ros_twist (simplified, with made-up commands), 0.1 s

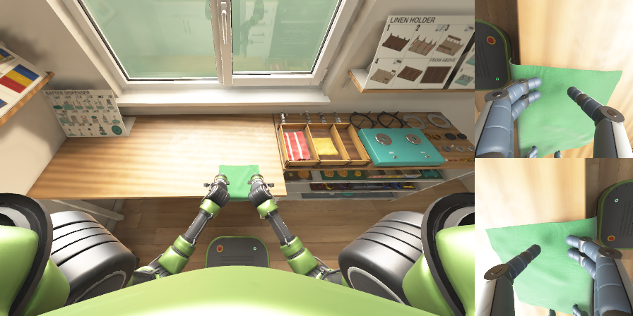R 437 -98 804, 24 -1 -97, -97 4 -24, 40, tips 0 -29 145, 12 27 147, -12 28 147. L 436 81 803, 24 0 -97, 97 2 24, 40, tips 0 30 145, 12 -27 146, -12 -28 146. Base. Head 0 58. Camera 100 0 1646, 53 0 -85, 0 -100 0

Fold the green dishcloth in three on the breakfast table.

right_twist: {linear: {x: -0.003, y: -0.004, z: 0.005}, angular: {x: 0.00, y: 0.00, z: 0.00}}
right_gripper: {position: 0.044}
right_thumb: {thumb_x: 0.000, thumb_y: 0.000, thumb_z: 0.000}
right_index: {index_x: 0.000, index_y: 0.000, index_z: 0.000}
right_middle: {middle_x: 0.000, middle_y: 0.000, middle_z: 0.000}
left_twist: {linear: {x: -0.001, y: -0.001, z: 0.005}, angular: {x: 0.00, y: 0.00, z: 0.00}}
left_gripper: {position: 0.043}
left_thumb: {thumb_x: 0.000, thumb_y: 0.000, thumb_z: 0.000}
left_index: {index_x: 0.000, index_y: 0.000, index_z: 0.000}
left_middle: {middle_x: 0.000, middle_y: 0.000, middle_z: 0.000}
cmd_vel: {linear: {x: 0.000, y: 0.000}, angular: {z: 0.00}}
head: {pan: 0.00, tilt: 0.00}
